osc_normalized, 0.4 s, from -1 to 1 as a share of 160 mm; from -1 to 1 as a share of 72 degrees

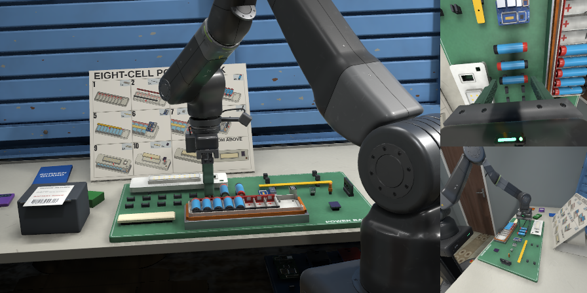R 621 144 49, 0 0 -100, -97 23 0, 73. Camera -613 470 476, 93 -27 -26, -29 -96 -4

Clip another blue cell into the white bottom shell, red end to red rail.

[0.001, 0.000, -0.048, 0.000, 0.000, 0.000, -0.32]
